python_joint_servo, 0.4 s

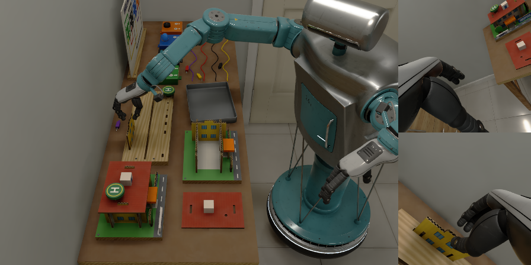R joints 120 23 -107 61 67 -65 68, 771 -227 124, 7 -3 -100, 92 -38 8, 21, tips 15 29 124, 21 65 126, 4 65 125. L joints 52 92 15 125 98 -99 36, 412 390 292, 0 0 -100, -100 0 0, 96, tips 15 12 123, 21 -106 124, 4 -106 125. Torso joints 132. Base. Camera 915 749 981, -27 -66 -70, -92 38 -1
right.servo_j([2.092, 0.404, -1.873, 1.068, 1.175, -1.138, 1.194])
right.gripper.move(0.021)
right.move_thumb(0.015, 0.029, 0.124)
right.move_index(0.021, 0.065, 0.126)
right.move_middle(0.004, 0.065, 0.125)
left.servo_j([0.899, 1.601, 0.264, 2.175, 1.713, -1.723, 0.620])
left.gripper.move(0.096)
left.move_thumb(0.015, 0.012, 0.123)
left.move_index(0.021, -0.106, 0.124)
left.move_middle(0.004, -0.106, 0.125)
torso.move(0.132)
base.move(0.000, 0.000, 0.000)

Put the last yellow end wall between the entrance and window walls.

right.servo_j([2.087, 0.390, -1.874, 1.045, 1.169, -1.143, 1.205])
right.gripper.move(0.022)
